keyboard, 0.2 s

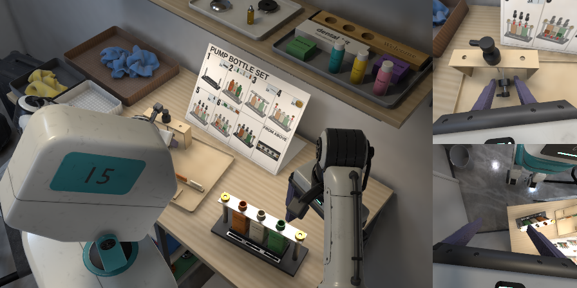R 173 757 432, 0 100 0, -54 0 84, 128. L -191 1202 1089, 21 83 52, 93 -1 -37, 52. Base. Camera 1226, -1 74 67, 100 1 0

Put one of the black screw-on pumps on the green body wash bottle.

L> x26
